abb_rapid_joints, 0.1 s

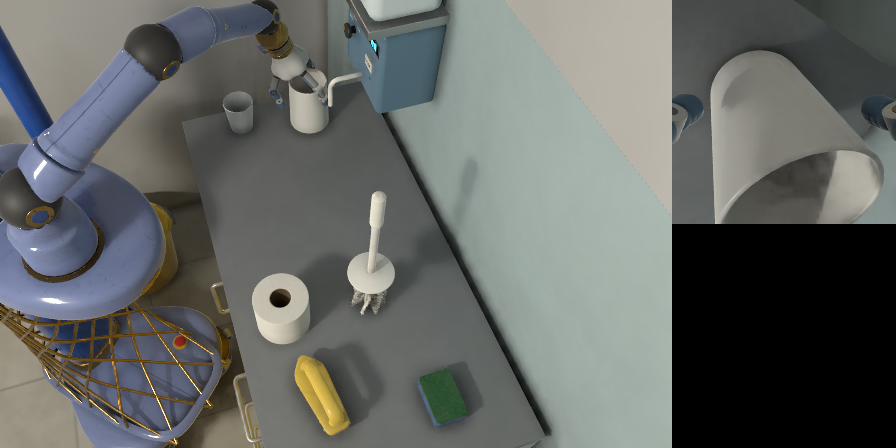R joints -64 56 22 65 -39 49 54, 267 635 101, 25 24 -94, 68 65 34, 115, tips 0 -67 147, 56 32 147, -56 32 147. Torso joints 595. Camera 831 -326 1161, -25 50 -83, 89 45 0
MoveAbsJ [-64.3,55.8,22.2,65.4,-38.9,49.1,54.0], vmax, fine, tool0;
g_MoveTo 114.8;
Set_thumb [0.0,-66.9,147.1];
Set_index [56.2,32.3,147.4];
Set_middle [-55.9,32.3,147.4];
Set_torso [595.0];

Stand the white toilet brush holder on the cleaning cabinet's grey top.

g_MoveTo 98.2;
Set_thumb [0.0,-56.9,146.1];
Set_index [48.2,27.3,146.4];
Set_middle [-47.9,27.3,146.4];
